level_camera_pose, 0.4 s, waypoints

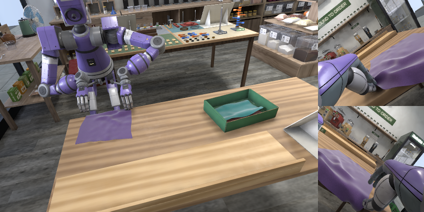R -462 622 916, 12 86 -49, 19 -51 -84, 39, tips 15 20 124, 21 74 126, 4 74 125, -13 74 121. L -237 638 926, 8 91 -40, -17 41 90, 0, tips 14 -41 125, 20 -50 125, 4 -47 126, -13 -47 122. Base. Camera 658, -4 57 82, 100 7 0
R385655479512586451519449416039t500500500i500500500m500500500r500500500 L441659482508591460483541590000t500500500i500500500m500500500r500500500 B500500500

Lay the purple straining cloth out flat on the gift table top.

R386649467506597475522475406037t500501500i500499500m500499499 L441660482t503480492i499512495m501505497
